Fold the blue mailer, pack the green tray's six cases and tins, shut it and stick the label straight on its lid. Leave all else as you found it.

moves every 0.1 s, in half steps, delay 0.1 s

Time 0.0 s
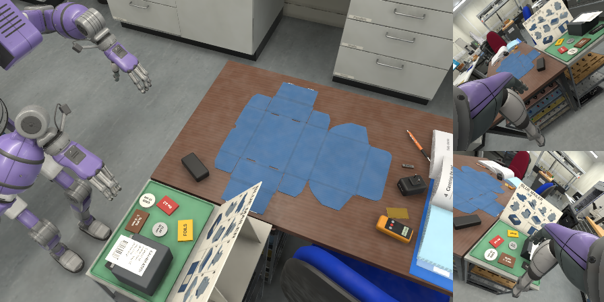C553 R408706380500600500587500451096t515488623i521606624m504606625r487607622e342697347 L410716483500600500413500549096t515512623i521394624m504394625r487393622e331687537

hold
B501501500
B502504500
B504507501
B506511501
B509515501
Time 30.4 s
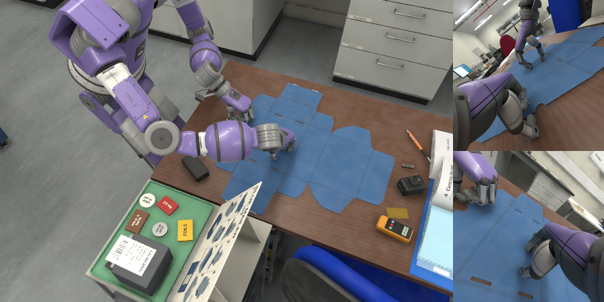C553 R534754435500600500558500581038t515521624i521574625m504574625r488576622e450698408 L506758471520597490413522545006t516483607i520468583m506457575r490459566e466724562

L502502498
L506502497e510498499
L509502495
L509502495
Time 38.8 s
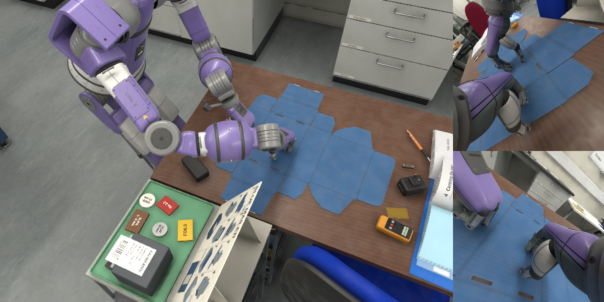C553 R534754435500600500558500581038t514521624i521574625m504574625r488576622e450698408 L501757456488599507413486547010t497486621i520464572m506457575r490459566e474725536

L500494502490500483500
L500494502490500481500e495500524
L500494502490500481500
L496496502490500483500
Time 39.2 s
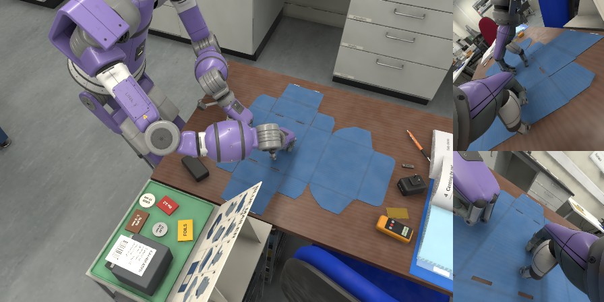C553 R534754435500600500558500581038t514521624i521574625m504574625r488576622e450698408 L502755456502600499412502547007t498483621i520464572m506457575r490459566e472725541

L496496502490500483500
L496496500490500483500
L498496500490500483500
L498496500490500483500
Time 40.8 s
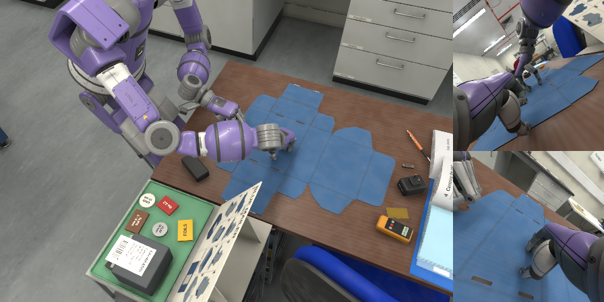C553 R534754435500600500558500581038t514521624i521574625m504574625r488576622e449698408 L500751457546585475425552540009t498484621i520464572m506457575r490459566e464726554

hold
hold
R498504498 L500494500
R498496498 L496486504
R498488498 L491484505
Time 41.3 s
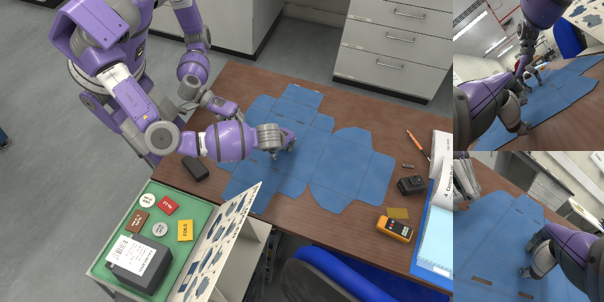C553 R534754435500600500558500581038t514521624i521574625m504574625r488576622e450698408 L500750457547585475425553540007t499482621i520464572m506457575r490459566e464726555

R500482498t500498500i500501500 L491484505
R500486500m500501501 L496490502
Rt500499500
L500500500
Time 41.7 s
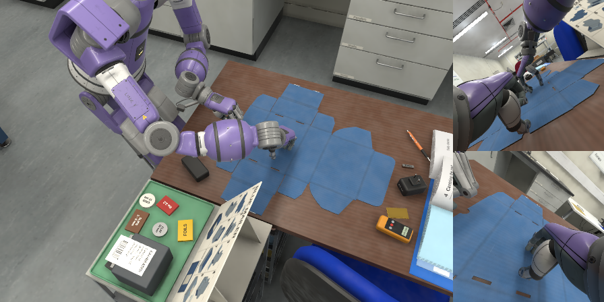C553 R533751435500600500558500581042t515519624i521575625m504575625r488576622e449697407 L499747457546585475425553540005t499480621i520464572m506457575r490459566e463726555

hold
hold
hold
R506500503t500495500i500505500m500505500r500505500 L510496535e514488536
R511500505500498500500t500489500i500511500m500511500r500511500 L522494569
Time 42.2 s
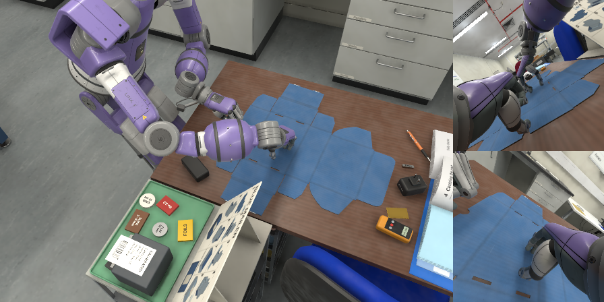C553 R533751435500600500558500581042t515518624i521575625m504576626r488576622e449697407 L499747458546585475425553540005t499480621i520464572m506457575r490459566e463726555

R517498510t500484500i500516500m500516500r500515500 L528492588
R517498510500498500500t500482500i500517500m500517499r500517500 L530494588500500502500
R515496508500498500500t500483500i500514501m500518500r500517500 L532492586502500502500e528452588
R513496508t500484499i500514499m500515500r500514500 L532494586502500502500
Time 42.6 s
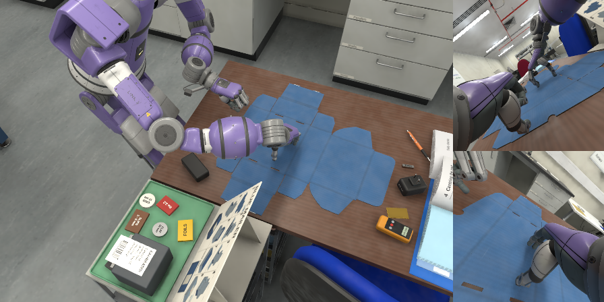C553 R537751437500600500557500582078t515500625i521594626m504594625r487593622e452696409 L505745476546585475425552540005t499480621i520464572m506457575r490459566e467720571

R513498508500498500500m500510500 L532494584
R513500508i500505498r500506499 L530496584502500502500
R513498508500498498500 L533494582e528428572
R513496506500498500500 L532496574
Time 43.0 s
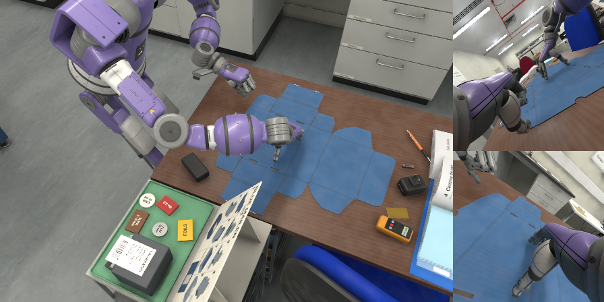C553 R539750438500600500556500583096t515488623i521603625m504606626r487606622e456695412 L511744493544586476424550541005t499480621i520464572m506457575r490459566e472708589

R509496505500498500500 L521496547
L506498517
hold
hold
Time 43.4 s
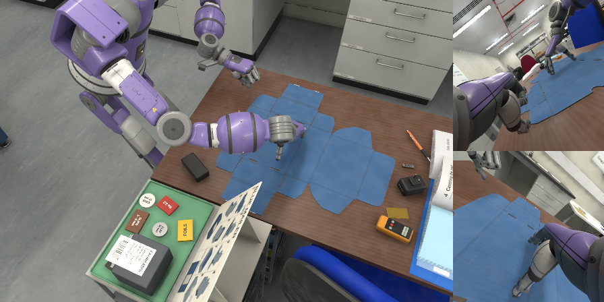C553 R541750439500600500555500583096t515488623i521601626m504606626r487607621e458694413 L515743501544586476424550541005t499480621i520464572m506457575r490459566e475698597

hold
hold
R498508500
R498514500
R500516500
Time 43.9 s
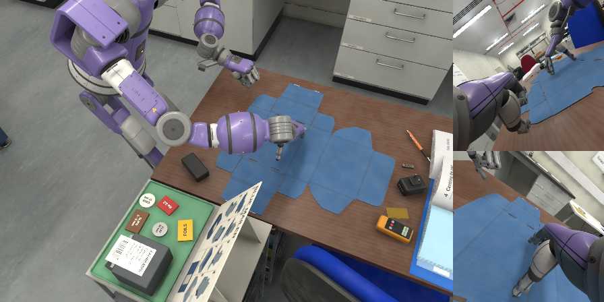C553 R541750439500600500555500583096t515488623i521601626m504606626r487607621e457694413 L515743501544586476424550541005t499480621i520464572m506457575r490459566e475698597

R502514500
R500514500
R500514500
R500510500
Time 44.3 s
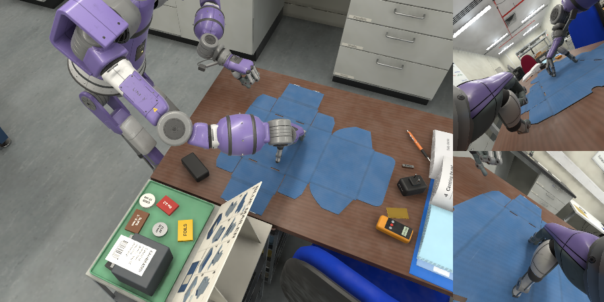C553 R541753439500600500555500583096t515488623i521601626m504606626r487607621e458695414 L515743501544586476424550541005t499480621i520464572m506457575r490459566e475698597

hold
hold
hold
Rm500501500
hold
hold
Rm500502500
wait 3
R498506498500500500500
R498508498502500498500
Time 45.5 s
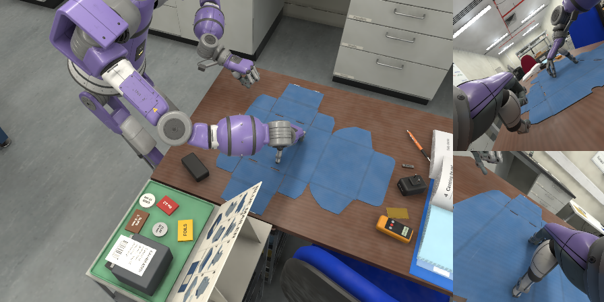C553 R541754439501600501555499583096t515488623i521601626m504606625r487607621e457696415 L515743501544586476424550541005t499480621i520464572m506457575r490459566e475698597

hold
Rm499502500
Rt501500500
hold
hold
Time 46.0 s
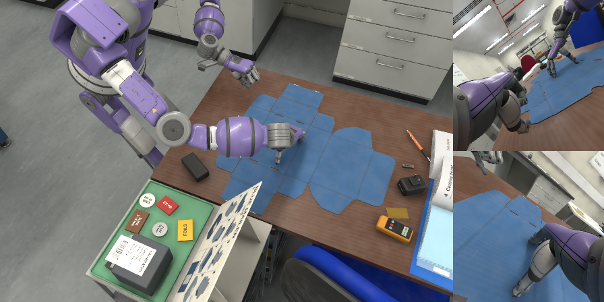C553 R541754439502600502555497583096t515488623i521601626m504607625r487607621e457696415 L515743501544586476424550541005t499480621i520464572m506457575r490459566e475698597

R498506514 L499500512
R497508526e502500504 L497500522
R496508532500498502500 L497500528
R496506530m501501500 L497502528
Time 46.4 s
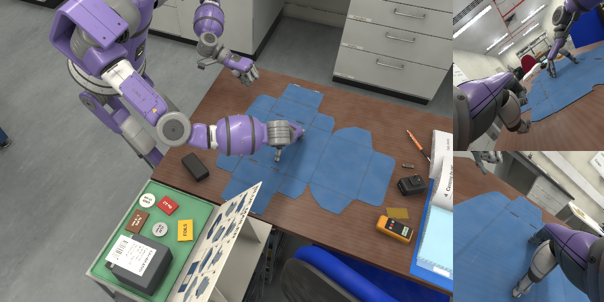C553 R541754442502600502555497583096t515487622i521601626m503607625r487607621e457696415 L514743505544586476424550541005t499480621i520464572m506457575r490459566e475694600

R496508532t501502500 L499502526
R494508532 L499500528
R494506534t501503501m502500501 L498500530
R496506534500498502500t501503501 L499500528
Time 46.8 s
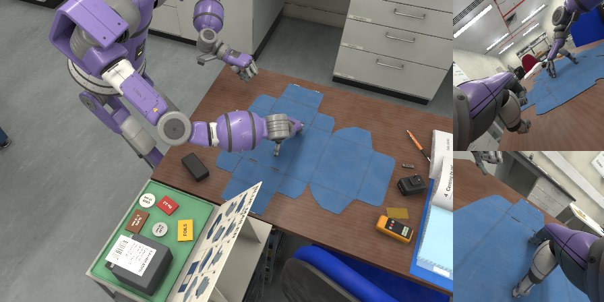C553 R540755448502600502555497584096t515487622i521601626m503607625r487607621e457697416 L514743510544586476424550541005t499480621i520464572m506457575r490459566e476690603

R498506534t501504501i500505498 L499500528
R498506532 L499502528
R498506534498498502500t501504501i500504499 L499502528
R498508532 L499500528
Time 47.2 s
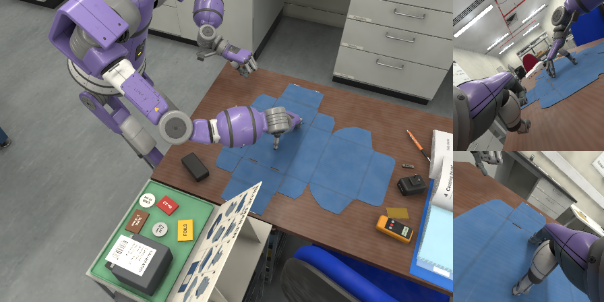C553 R540754455502600502554497584096t515490623i521602625m504606626r487607621e457698418 L513744516544586476424550541005t499480621i520464572m506457575r490459566e476682607

R498508520m501500500 L500500520
R497508508t501502500
hold
hold
Rt501503501
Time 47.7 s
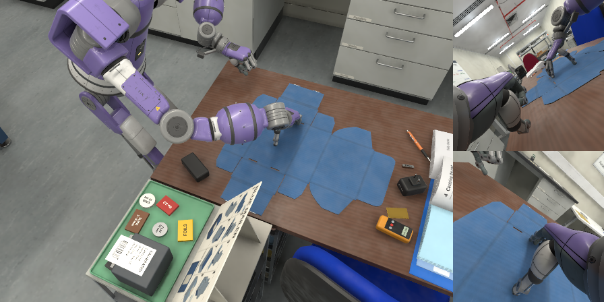C553 R540754457502600502554497584096t515490623i521605624m504606625r487607621e458699419 L513744519544586476424550541005t499480621i520464572m506457575r490459566e477679608

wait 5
Rt501502500
hold
hold
hold
Rm502501500
hold
hold
hold
hold
Rm500500501
hold
hold
hold
hold
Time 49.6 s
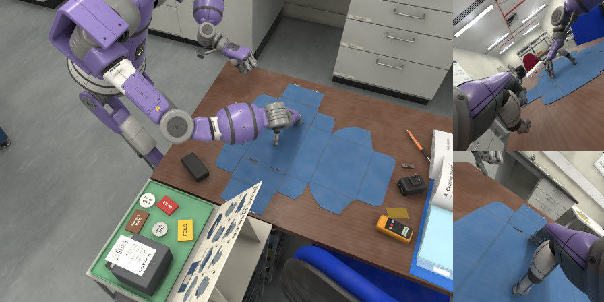C553 R540754457502600502554497584096t515490623i521605624m504606625r487607621e458699419 L513744519544586476424550541005t499480621i520464572m506457575r490459566e477679608

hold
hold
hold
Rm500499500
hold
hold
Rt500502501
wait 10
Rm499500500
hold
Rt501501500
Rm500500501
Rt501501500
Rt501502500
hold
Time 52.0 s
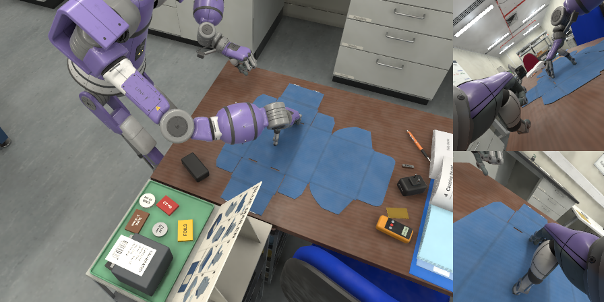C553 R540754457502600502554497584096t515491623i521605624m504607625r487607621e458698419 L513744519544586476424550541005t499480621i520464572m506457575r490459566e477679608

Rt501502501
hold
Rm500499500
hold
Rt501502500
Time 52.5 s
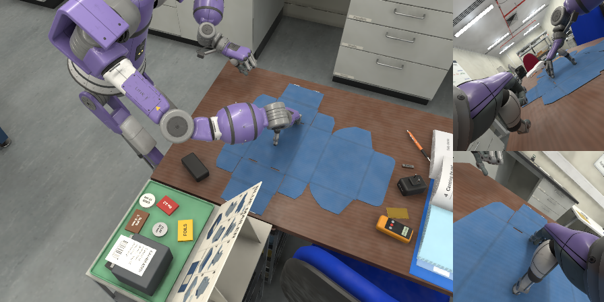C553 R540754457502600502554498584096t515491623i521605624m504606625r487607621e458698419 L513744519544586476424550541005t499480621i520464572m506457575r490459566e477679608

Rt501501500
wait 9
Rt501502500m501500501
hold
Rt501501500
Rt501501500
hold
hold
hold
hold
Rm500499500
hold
hold
hold
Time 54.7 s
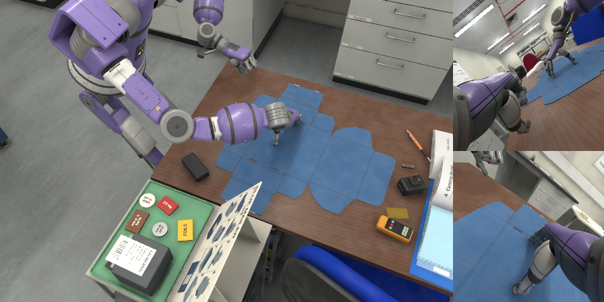C553 R540754457502600502554498584096t515490622i521605624m504607625r487607621e458699419 L513744519544586476424550541005t499480621i520464572m506457575r490459566e477679608

hold
Rt500501500
hold
Rm500499500
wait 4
R498486498500506500500m500499501 L523500489504504504500
R498466496500512500500 L547498477507508509500
R504464486500522500500t500498501 L556498470507510511500
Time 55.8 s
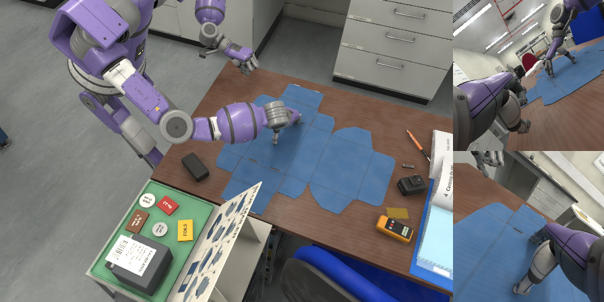C553 R540752457502600502556498583096t516491622i521605624m504606625r487607621e457699419 L516744517542588477424548543005t499480621i520464572m506457575r490459566e478679607

R505478478502530500500t500497501 L552500470507510511500
R506488468502534498500m500501500 L550500470507510509500
R507492461502536498500t500499500 L550498470507510509500e532506482
R505496454500536498500e477502473 L550498472507510511500
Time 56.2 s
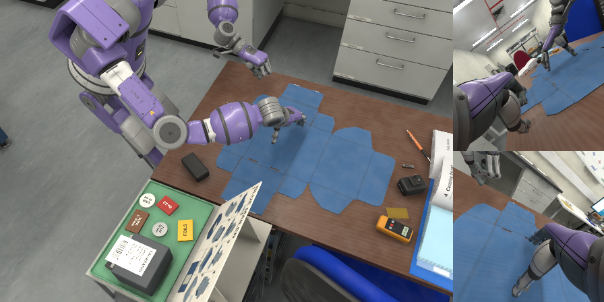C553 R541748452503600502572497569096t515488623i521605624m504606626r487607621e454699414 L527744511534591479424540551005t499480621i520464572m506457575r490459566e483681604

R502496450500536498500 L550498472507510511500
R503492442500534498500 L550496470507510509500
R504494436500536498500 L548496469507510509500
R504494436500536498500 L550498470507510511500
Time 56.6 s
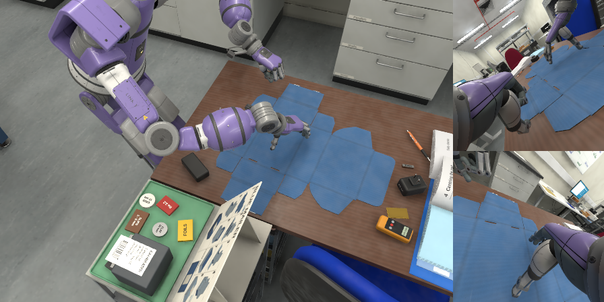C553 R542747441504600502587495548096t515488623i521605624m504607626r487607621e449699409 L537743505526595481425532558005t499480621i520464572m506457575r490459566e490682599

R502496436502536498500 L550500470507510511500
R502498436500534498500 L554500468505508509500
R500500434500534498500 L554500466505508509500
R500500436500536498500 L552500468507508509500
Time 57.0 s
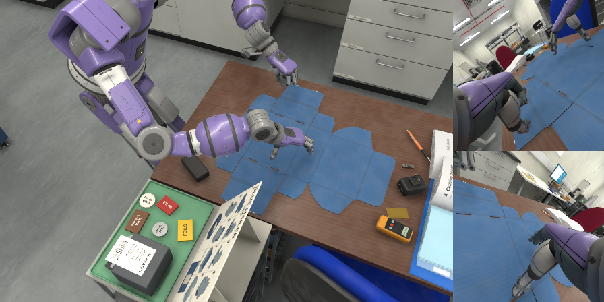C553 R542746428506600501597494524096t515488623i521605624m504607626r487607621e444700406 L547743498519597484427524564005t499480621i520464572m506457575r490459566e497684593

R501498438500536498500 L548500469507506507500
R503498442500534500500 L546502471505504507500
R501502440500536500500 L546504469504504504500e533500458
R498502435498536498500 L546504467504504504500
